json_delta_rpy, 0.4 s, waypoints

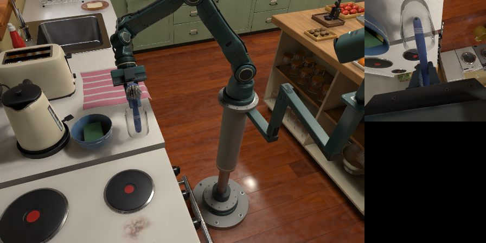R 459 97 1073, 1 69 -72, -100 0 -1, 16. Camera 524 800 1646, -23 -69 -69, -95 32 0

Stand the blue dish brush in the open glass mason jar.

{"arm": {"position": {"x": 0.6, "y": 2.1, "z": -10.0}, "rotation": {"roll": 0.0, "pitch": 0.2, "yaw": 0.0}, "grip": 0.41}}
